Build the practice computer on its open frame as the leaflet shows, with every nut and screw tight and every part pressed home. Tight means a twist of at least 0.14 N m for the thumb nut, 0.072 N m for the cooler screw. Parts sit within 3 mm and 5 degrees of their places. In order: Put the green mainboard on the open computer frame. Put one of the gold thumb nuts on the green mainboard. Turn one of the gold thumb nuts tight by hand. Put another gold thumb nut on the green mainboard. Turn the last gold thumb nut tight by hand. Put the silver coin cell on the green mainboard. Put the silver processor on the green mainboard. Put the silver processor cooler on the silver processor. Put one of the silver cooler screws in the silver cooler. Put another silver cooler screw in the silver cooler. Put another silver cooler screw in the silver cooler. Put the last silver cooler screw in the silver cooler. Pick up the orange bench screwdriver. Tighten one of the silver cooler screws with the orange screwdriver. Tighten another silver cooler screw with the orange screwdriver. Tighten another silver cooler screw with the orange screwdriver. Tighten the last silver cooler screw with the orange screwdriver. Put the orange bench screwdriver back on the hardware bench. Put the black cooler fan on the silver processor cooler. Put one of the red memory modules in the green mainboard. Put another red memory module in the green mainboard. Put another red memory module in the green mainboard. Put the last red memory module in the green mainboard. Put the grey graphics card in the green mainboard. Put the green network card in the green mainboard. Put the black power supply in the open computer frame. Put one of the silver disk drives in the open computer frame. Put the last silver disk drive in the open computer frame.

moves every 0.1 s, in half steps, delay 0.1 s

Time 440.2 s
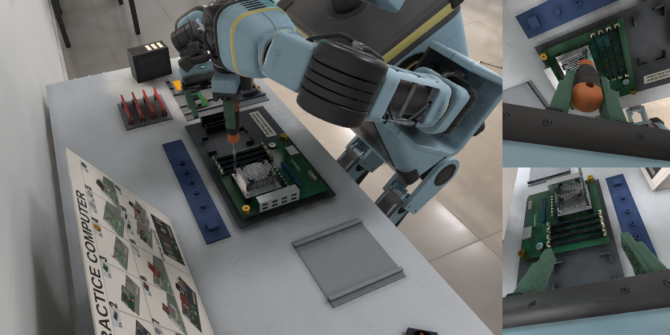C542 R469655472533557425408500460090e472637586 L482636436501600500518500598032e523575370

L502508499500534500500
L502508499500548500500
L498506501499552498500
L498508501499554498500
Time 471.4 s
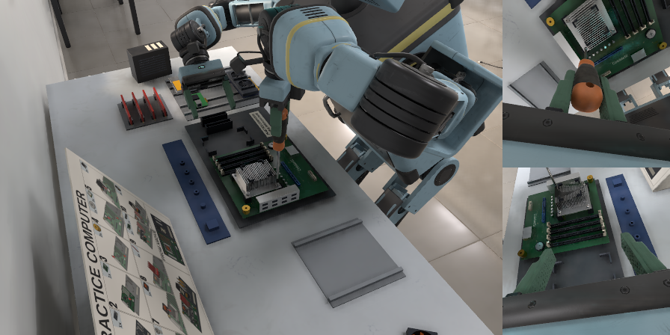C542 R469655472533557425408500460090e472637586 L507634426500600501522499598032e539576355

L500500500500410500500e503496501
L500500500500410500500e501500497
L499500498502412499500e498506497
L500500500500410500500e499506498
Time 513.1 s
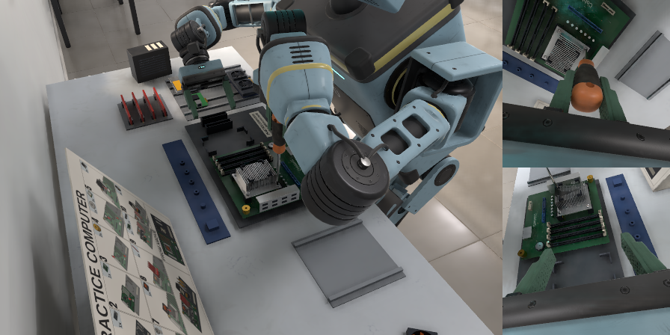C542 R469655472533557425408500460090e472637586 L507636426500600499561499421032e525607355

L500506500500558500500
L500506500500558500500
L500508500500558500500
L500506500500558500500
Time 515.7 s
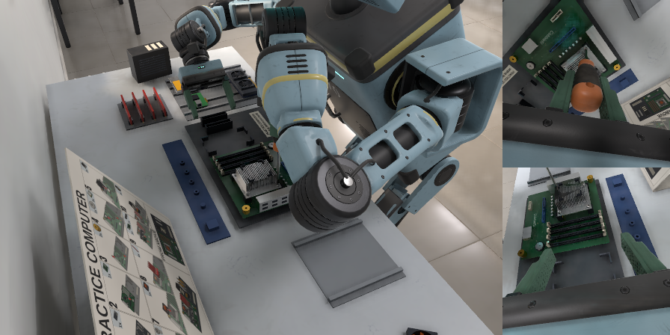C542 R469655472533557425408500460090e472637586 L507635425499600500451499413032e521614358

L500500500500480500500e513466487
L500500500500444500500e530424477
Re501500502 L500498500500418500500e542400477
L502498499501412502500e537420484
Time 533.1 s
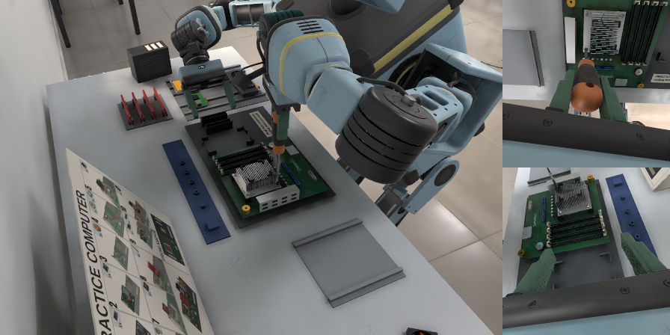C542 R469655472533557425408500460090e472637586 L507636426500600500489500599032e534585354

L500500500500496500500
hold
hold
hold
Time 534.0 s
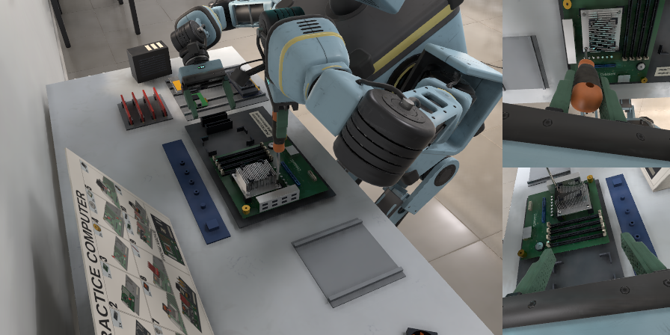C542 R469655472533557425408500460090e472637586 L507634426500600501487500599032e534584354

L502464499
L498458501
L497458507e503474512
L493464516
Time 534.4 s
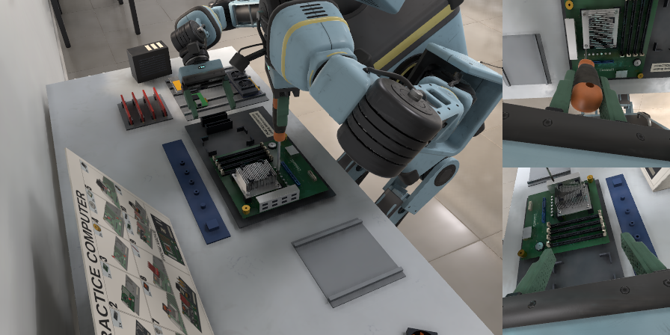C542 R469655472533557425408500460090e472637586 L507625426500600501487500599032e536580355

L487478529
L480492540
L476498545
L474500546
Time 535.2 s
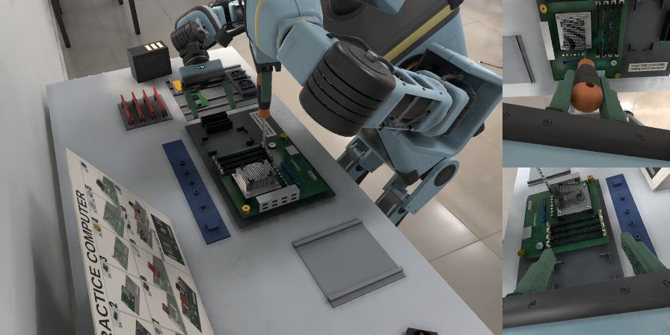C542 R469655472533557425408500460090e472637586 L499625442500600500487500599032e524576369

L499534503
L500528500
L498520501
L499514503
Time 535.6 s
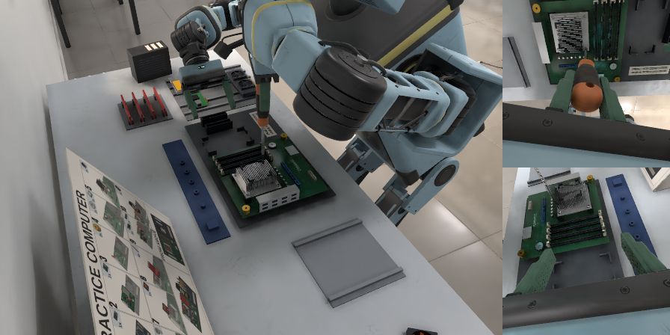C542 R469655472533557425408500460090e472637586 L499631443500600500487500599032e522579369

L500508500
hold
hold
hold
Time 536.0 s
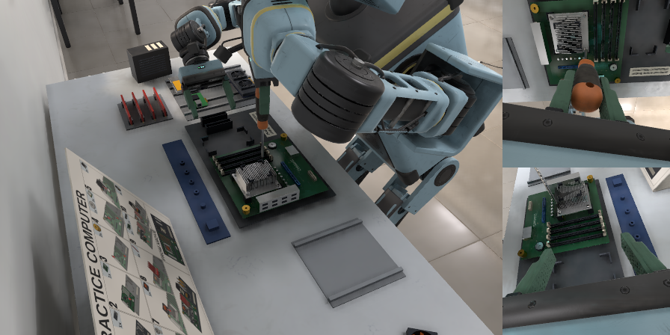C542 R469655472533557425408500460090e472637586 L499632443500600500487500599032e522580369

L501500502
L501504502
L501506502
L501504502
L501502502
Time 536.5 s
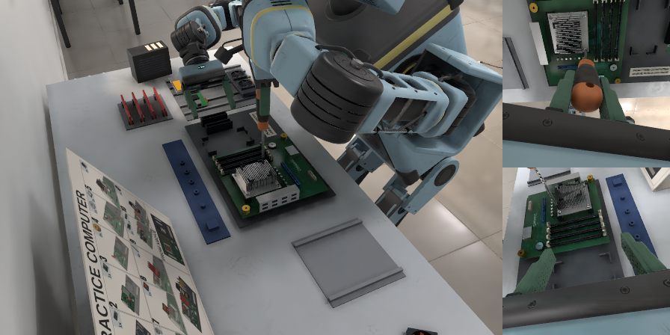C542 R469655472533557425408500460090e472637586 L499633443500600500487500599032e521580369

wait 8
L500498500
hold
L502498499
L502498499
L500498500
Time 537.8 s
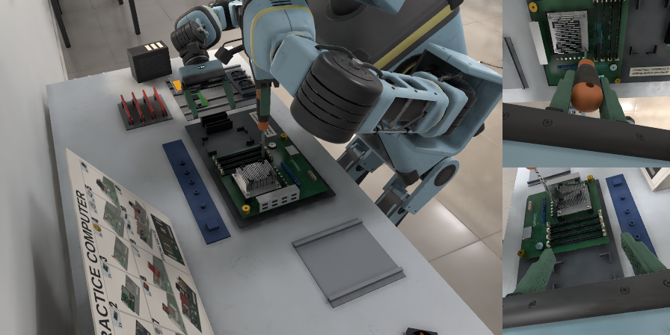C542 R469655472533557425408500460090e472637586 L499633443500600500487500599032e521580369

hold
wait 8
L500502500
hold
L500502500
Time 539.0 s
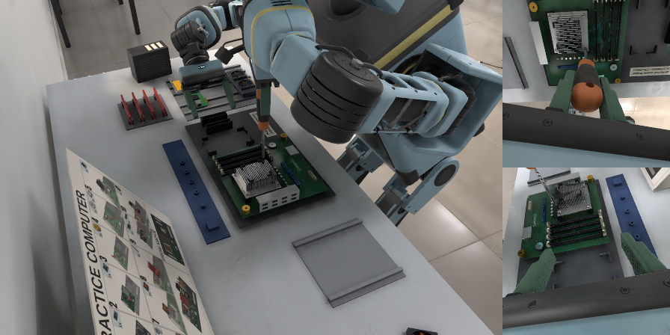C542 R469655472533557425408500460090e472637586 L499633443500600500487500599032e521580369

L500504500
hold
L500502500
L500502500
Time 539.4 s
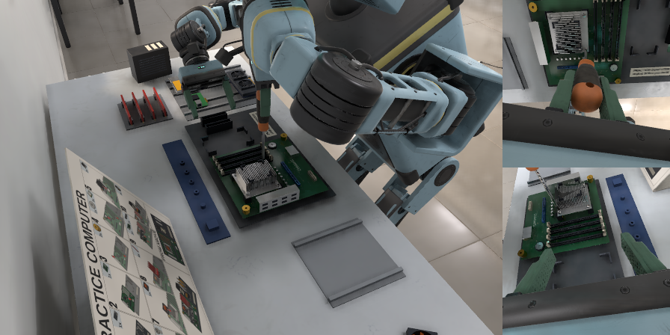C542 R469655472533557425408500460090e472637586 L499634443500600500487500599032e521580369

L500504500
hold
L500502500
L500504500
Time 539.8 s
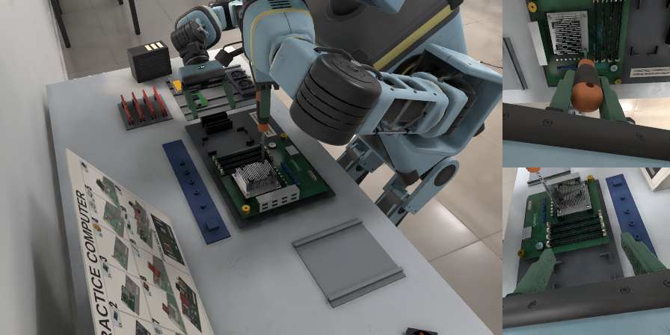C542 R469655472533557425408500460090e472637586 L499635443500600500487500599032e521581369

hold
L500504500
hold
L500502500
L500500500
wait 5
L500502500
hold
L500504500
hold
hold
hold
L500502500
hold
hold
L500504500
hold
hold
hold
L497502499
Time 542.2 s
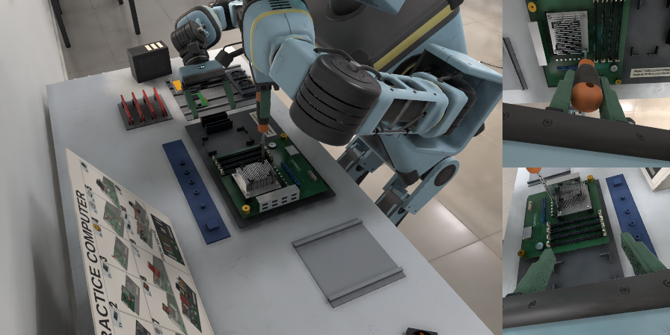C542 R469655472533557425408500460090e472637586 L499635443500600500487500599032e521581369

hold
hold
L500504500
hold
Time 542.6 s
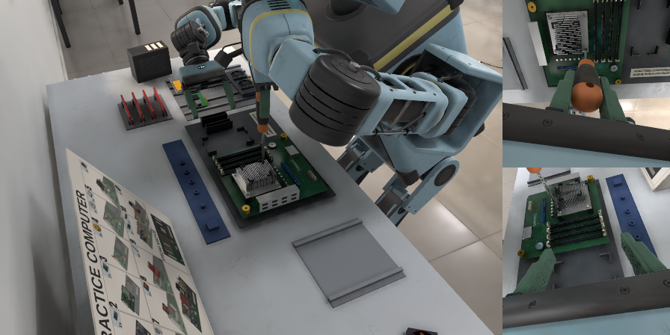C542 R469655472533557425408500460090e472637586 L499635443501600500487500599032e521581369

hold
L500502500
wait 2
L501504497
hold
L500502500
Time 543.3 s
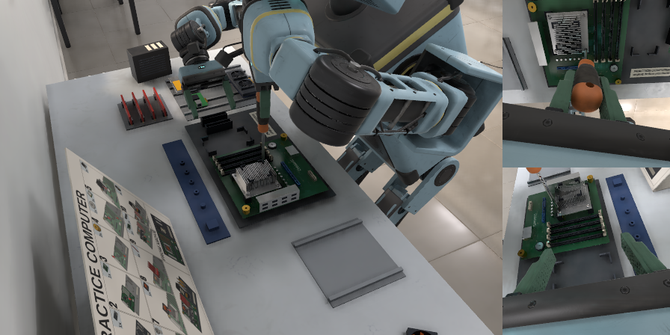C542 R469655472533557425408500460090e472637586 L499635443500600501487499599032e521581369

hold
L500504500
L500504500
hold
L498502501
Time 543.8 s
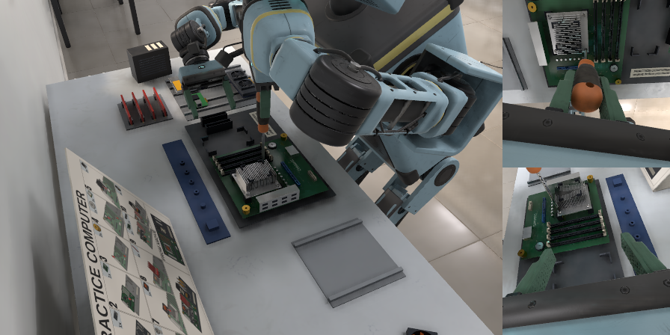C542 R469655472533557425408500460090e472637586 L499635443500600500487500599032e521581369

hold
hold
L500504500
hold
hold
L500502500
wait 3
L500504500
hold
hold
L500498500
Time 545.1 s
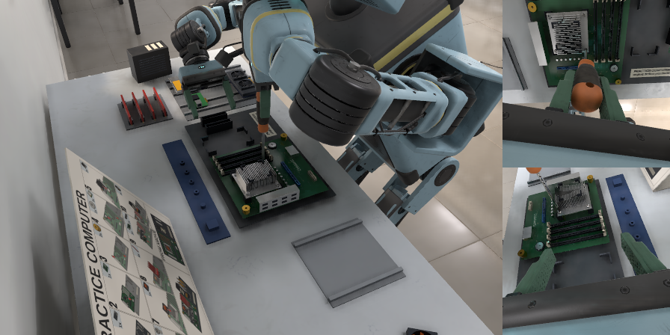C542 R469655472533557425408500460090e472637586 L499635443500600500487500599032e521581369

hold
L500496500
L499494498502500499500
hold
L499498498
hold
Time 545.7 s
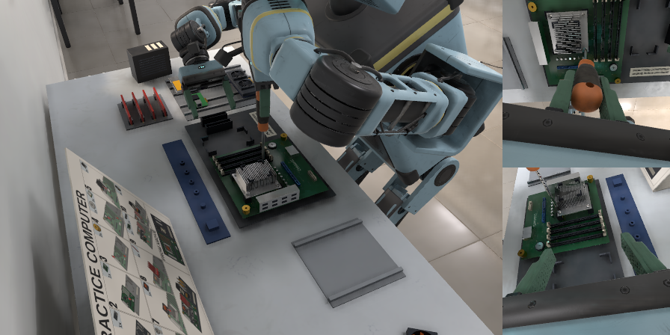C542 R469655472533557425408500460090e472637586 L499634443501600501487499599032e521581369

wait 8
L500502500
L500504500
L500506500
hold
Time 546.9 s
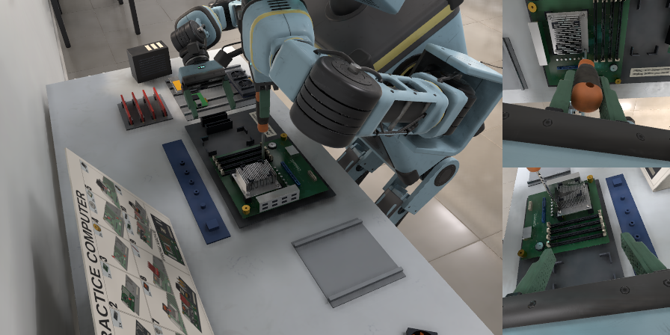C542 R469655472533557425408500460090e472637586 L499635443501600501487499599032e521581369

L500504500
L500504500
hold
L500500500
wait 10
L500502500
hold
hold
L500504500500504500500
L500504500500510500500
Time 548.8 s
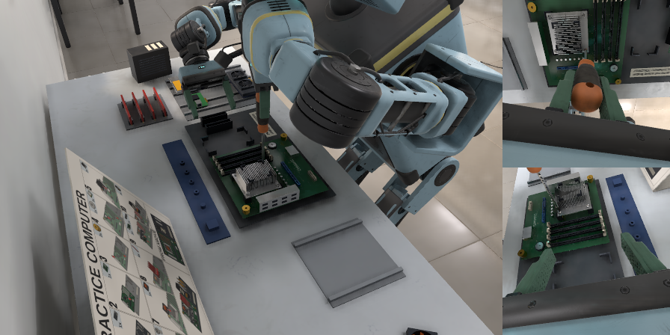C542 R469655472533557425408500460090e472637586 L499635443501600501487499599032e521582368

L500504500500514500500
L500504500500516500500
L500502500500518500500
L500502500500516500500
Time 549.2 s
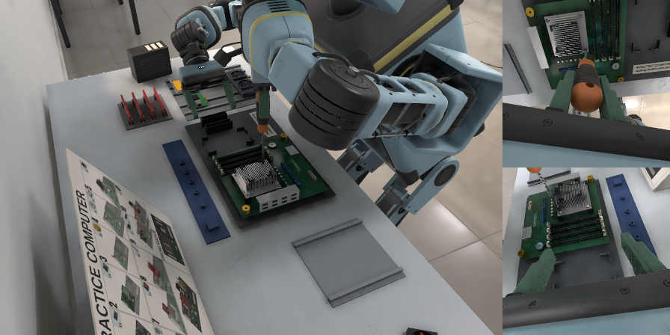C542 R469655472533557425408500460090e472637586 L499635443501600501498499600032e520583368

L500504500500516500500
L500504500500516500500
L499504498500516500500
L499502498500516500500
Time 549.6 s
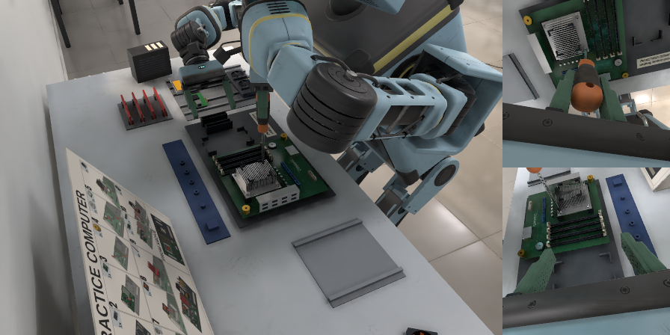C542 R469655472533557425408500460090e472637586 L499635443501600501510499599032e520584368

L499502498500516500500
L501504502498516501500
L501504502498516501500
L499502498500518500500
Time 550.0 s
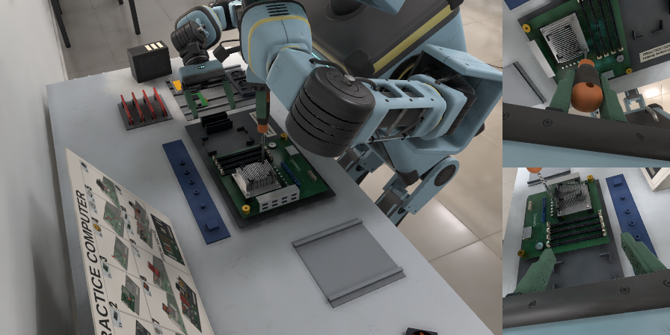C542 R469655472533557425408500460090e472637586 L499635443501600501522499598032e519585368

L499502498500518500500
L499504498500516500500
L499504498500516500500
L499504498500516500500
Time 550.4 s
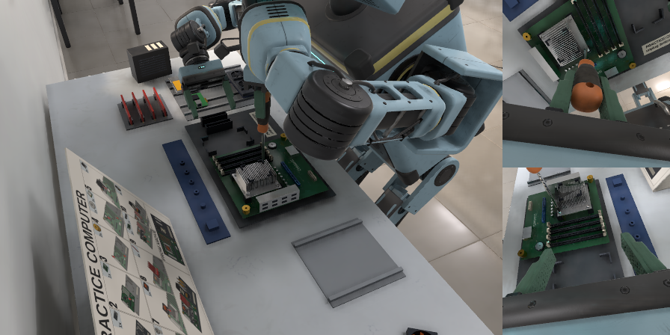C542 R469655472533557425408500460090e472637586 L499635443501600501534499594032e519587368

L500502500498516501500
L500502500498516501500
L500504500498516501500
L500502500500516500500
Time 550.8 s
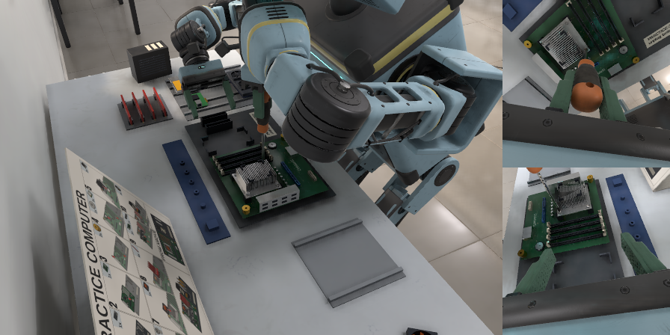C542 R469655472533557425408500460090e472637586 L499635443501600501546499589032e518588368

L500502500500516500500
L499502498500516500500
L499504498500516500500
L499504498500516500500
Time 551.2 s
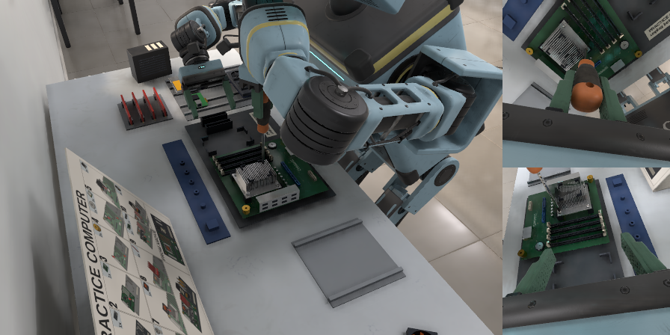C542 R469655472533557425408500460090e472637586 L499635443501600501556499583032e518589368

L499502503498516501500
L497500502498516501500
L500500500500494500500
hold
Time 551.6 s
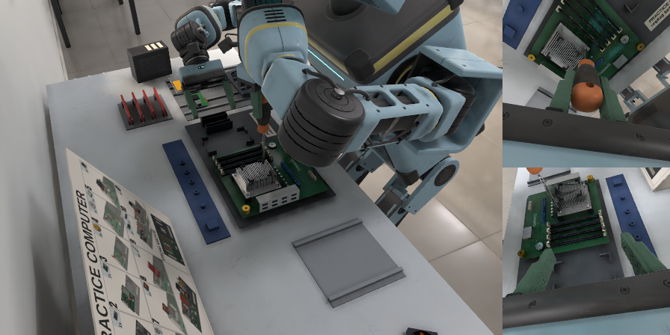C542 R469655472533557425408500460090e472637586 L499635443502600500564499577032e517590368

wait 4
L500502500
L500504500
hold
hold
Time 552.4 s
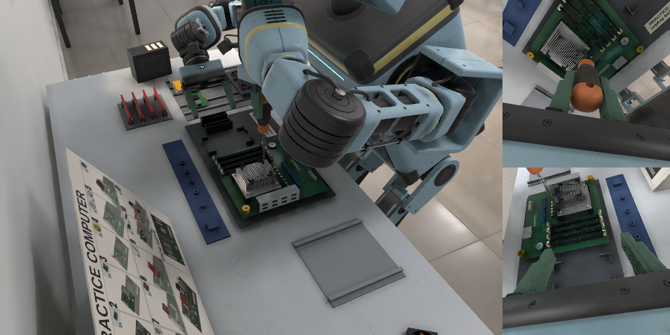C542 R469655472533557425408500460090e472637586 L499635443502600500560499580032e517590368

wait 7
L500506500
hold
hold
hold
L496508498502508499500
L496508498502522499500
L502508499501532502500
L503508501499538503500
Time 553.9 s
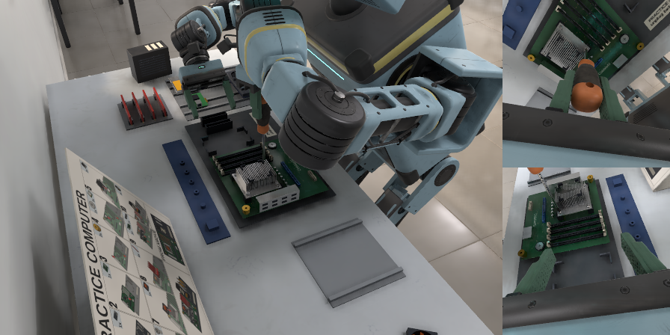C542 R469655472533557425408500460090e472637586 L499635443502600501568498573032e517591368

L501506497501538502500
L497506499500536500500
L497508499500536500500
L499508503498538501500
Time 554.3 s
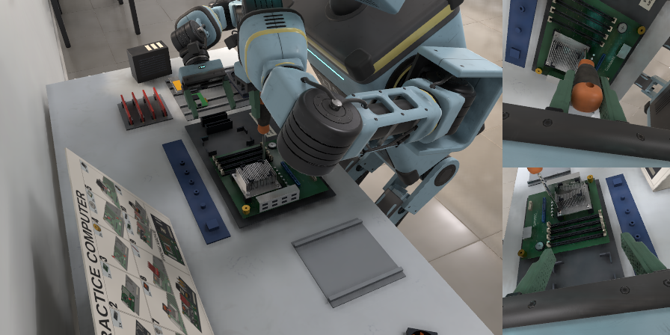C542 R469655472533557425408500460090e472637586 L499635443502600501586498551032e516594368

L499508498501538502500
L499508498501538502500
L499506498501538502500
L499508503498538501500
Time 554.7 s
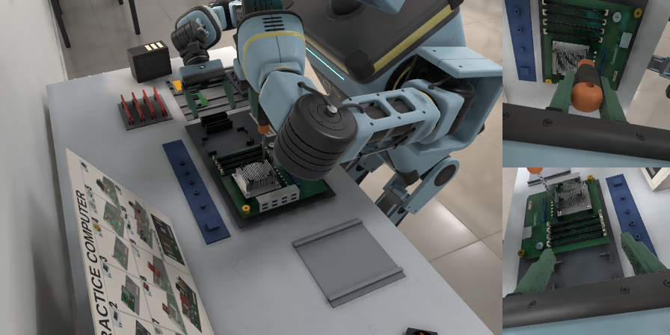C542 R469655472533557425408500460090e472637586 L499635443502600501597498525032e515597368

L497508499500536500500
L501508497501536502500
L499506498501536502500
L497506499500536500500
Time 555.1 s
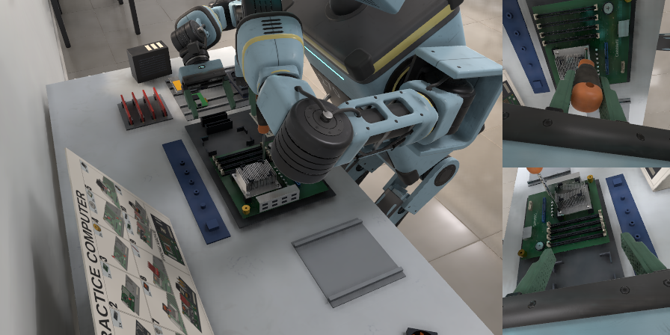C542 R469655472533557425408500460090e472637586 L499635443501600500600499498032e514599369

L497506499500538500500
L503506501499538503500
L501506502499538503500
L498506501500536500500
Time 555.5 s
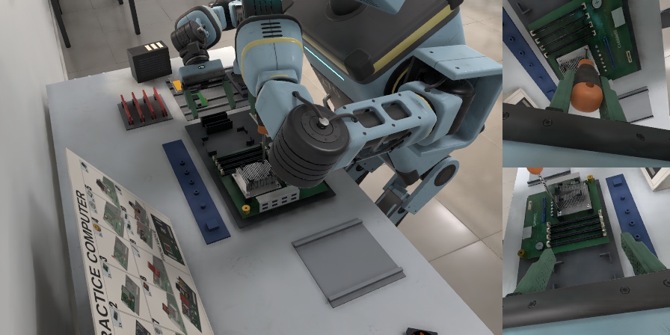C542 R469655472533557425408500460090e472637586 L500636443501600500595499470032e513601370

L498508501500536500500
L500508500501538502500
L500506500501538502500
L498506497503536501500
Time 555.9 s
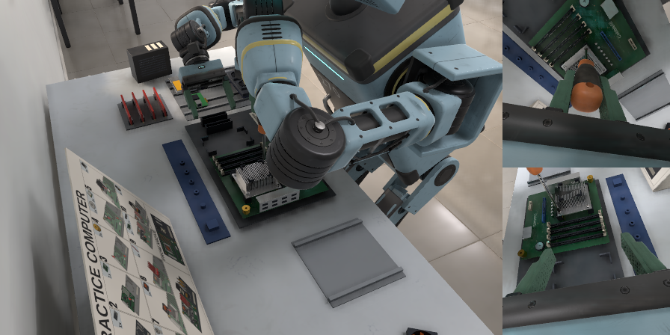C542 R469655472533557425408500460090e472637586 L499636443501600500583499445032e512603370

L498508497503538501500
L500508500501538502500
L501506502499538503500
L498506501500536500500
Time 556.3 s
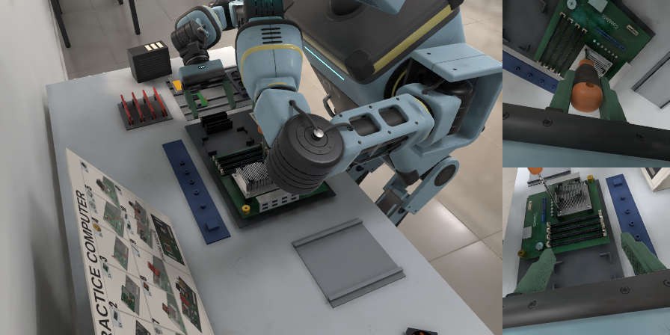C542 R469655472533557425408500460090e472637586 L500636442500600500565500424032e512606370

L498508501500536500500
L502508499501538502500
L502508499501538502500
L498506501500536500500
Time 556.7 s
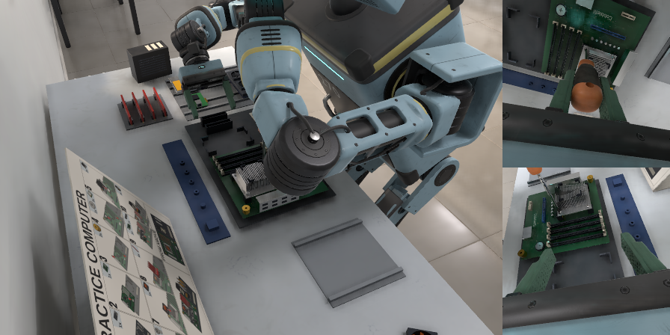C542 R469655472533557425408500460090e472637586 L500636442500600500541500409032e511608371

L500506500500536500500
L498508501500538500500
L502508499501538502500
L502508499501538502500
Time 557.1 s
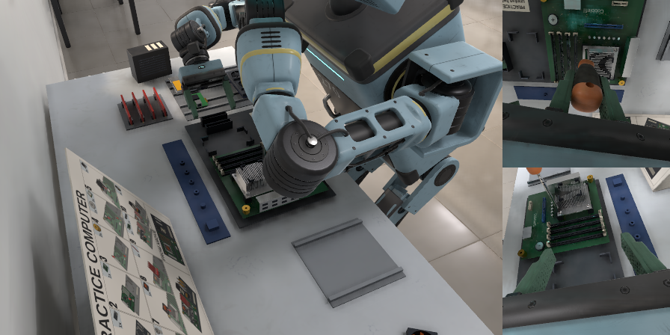C542 R469655472533557425408500460090e472637586 L499636443500600500515500401032e511610372

L496506498502538499500
L498506497502536499500
L498508501500536500500
L498508501500538500500
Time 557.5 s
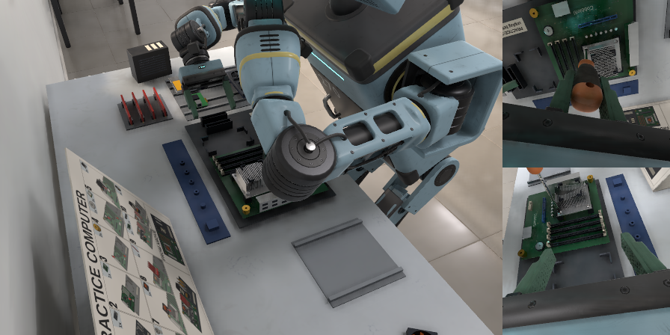C542 R469655472533557425408500460090e472637586 L499636442500600501487501401032e510612372

L502506499501538502500
L502506499501536502500
L498508501500536500500
L498508501500538500500
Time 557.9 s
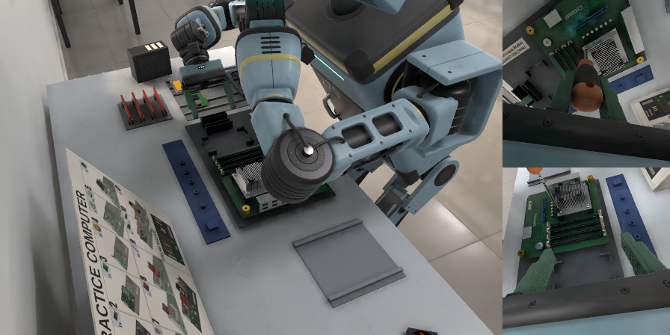C542 R469655472533557425408500460090e472637586 L499636442500600501461501408032e510614373

L498508501500538500500
L502506499501538502500
L502506499501536502500
L498506501500536500500
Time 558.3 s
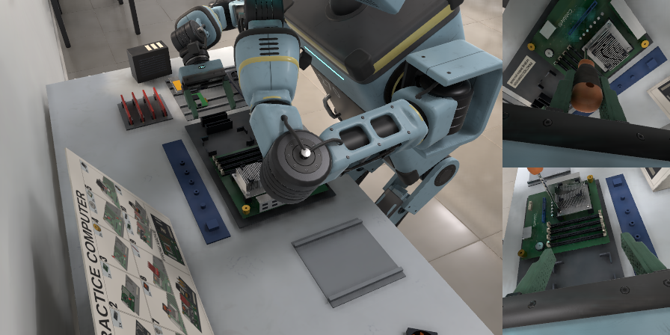C542 R469655472533557425408500460090e472637586 L499636442499600501436501423032e510615373

L500502500500526500500
L500498500500508500500
L500498500500496500500
L500498500500492500500
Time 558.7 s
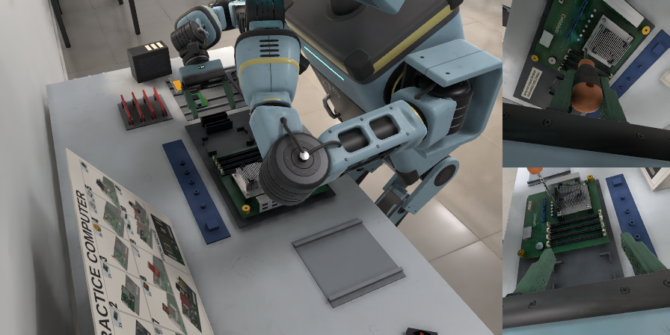C542 R469655472533557425408500460090e472637586 L499636442500600501427501432032e509616374

L500498500500494500500
L500496500
L500494500500498500500
L500494500
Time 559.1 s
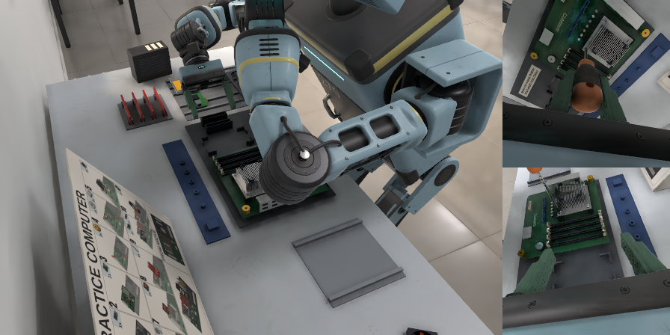C542 R469655472533557425408500460090e472637586 L499635442500600501429501429032e509615374

hold
L500498500
hold
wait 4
L501500502498500501500e501488497
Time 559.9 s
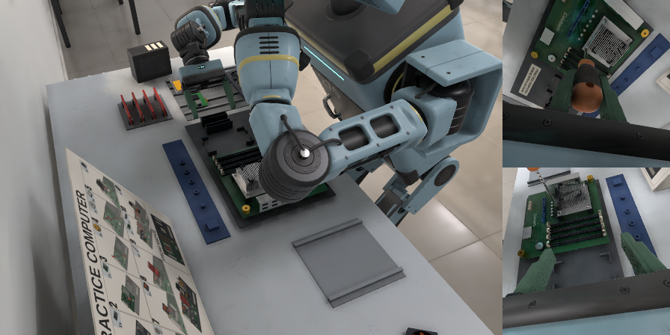C542 R469655472533557425408500460090e472637586 L499634442500600501430501429032e509615374

hold
L501498502498480501500e509464488
L500498500500444500500e522428475
Re499498498 L500500500500418500500e530404472
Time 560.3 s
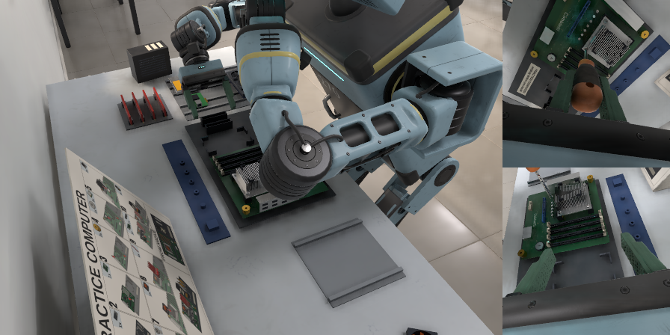C542 R469655472533557425408500460090e472636586 L499634443499600500445499417032e511606371

L501500497502412499500e533412480
L500498500500412500500
L498498501500410500500e512466497
L500500500500410500500
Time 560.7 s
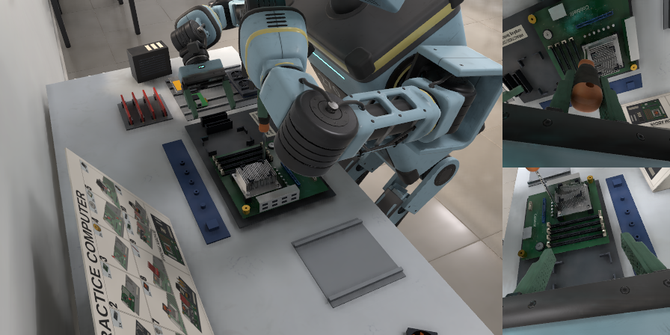C542 R469655472533557425408500460090e472636586 L500634443499600499501499400032e516592369

L500498500500410500500e512472497
L500498500500412500500
L500498500500410500500
L500500500500410500500e512472500
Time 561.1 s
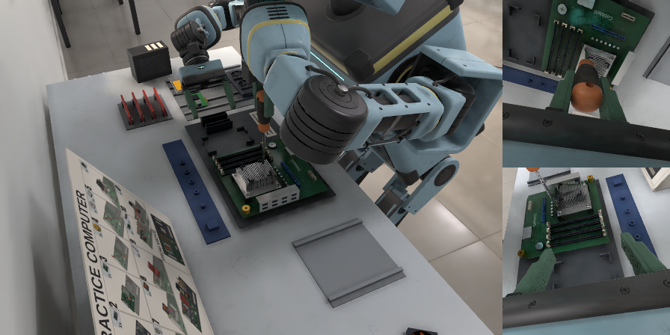C542 R469655472533557425408500460090e472637586 L500634443500600499564500423032e519587368

L501500502500412500500
L503500501500412500500
L502500499500410500500
L498500497502410499500
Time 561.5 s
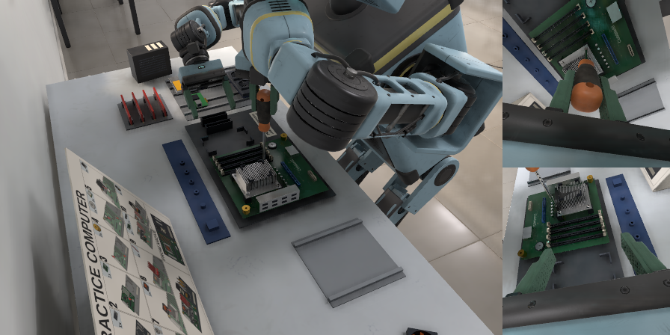C542 R469655472533557425408500460090e472636586 L500635443500600499598500480032e521581369

L499500498502410499500
L501500502500410500500
L498498501499410498500e512470509
L498500501499410498500
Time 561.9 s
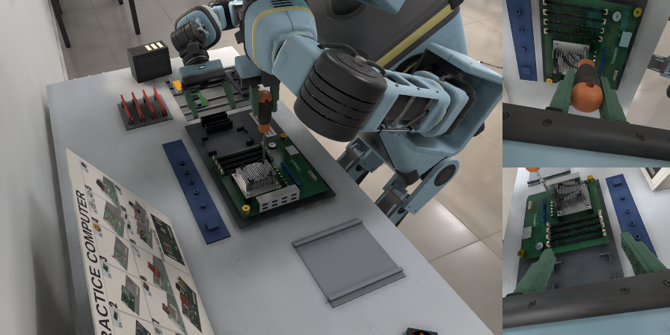C542 R469655472533557425408500460090e472637586 L500635443501600500588499547032e523576369

L500500500500412500500
L500498500500412500500e510486501
L500498500500410500500e507492500
L500500500500410500500e499502498
